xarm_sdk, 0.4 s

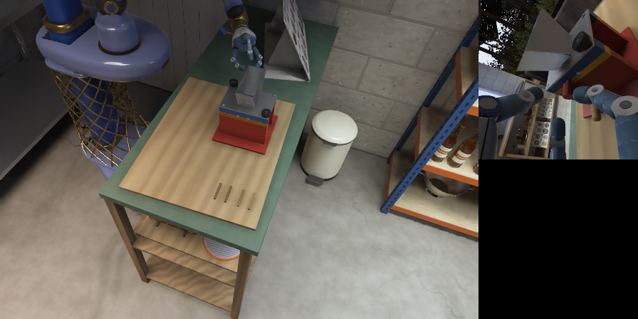R 574 30 178, 54 -82 -19, -8 18 -98, 39, tips 0 -27 146, 24 14 146, -24 14 147. Base. Camera 875 -946 938, -18 59 -79, 93 37 6
arm.set_servo_cartesian([574.0, 30.2, 177.6, -101.2, 1.9, -146.8])
arm.set_gripper_position(234)
arm.move_thumb(0.0, -27.4, 146.3)
arm.move_index(23.9, 13.9, 146.3)
arm.move_middle(-24.0, 13.7, 146.8)
base.move(0.0, 0.0, 0.0)

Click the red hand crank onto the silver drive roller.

arm.set_servo_cartesian([557.3, 29.3, 185.8, -102.3, 1.9, -145.7])
arm.set_gripper_position(237)
arm.move_thumb(0.0, -27.3, 145.9)
arm.move_index(23.6, 14.1, 145.9)
arm.move_middle(-24.0, 13.5, 146.8)
